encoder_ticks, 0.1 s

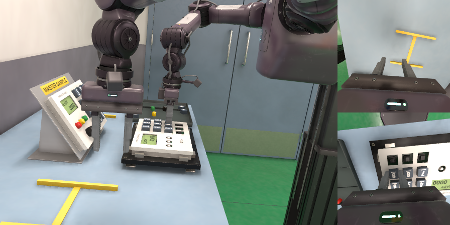R joints 90 27 -111 107 -70 -6 159, 401 -80 71, 0 0 -100, -18 98 0, 25. L joints 115 69 -126 103 -76 6 -133, 445 383 150, 0 0 -100, 97 26 0, 46. Torso joints 781. Base. Camera 263 893 378, 14 -95 -27, -98 -17 9
3075,2354,785,3271,1253,1979,3862,25,3352,2830,619,3217,1185,2112,536,46,781,0,0,2048

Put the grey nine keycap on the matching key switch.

3074,2352,784,3270,1253,1979,3862,40,3352,2830,619,3216,1186,2112,536,46,781,0,0,2048
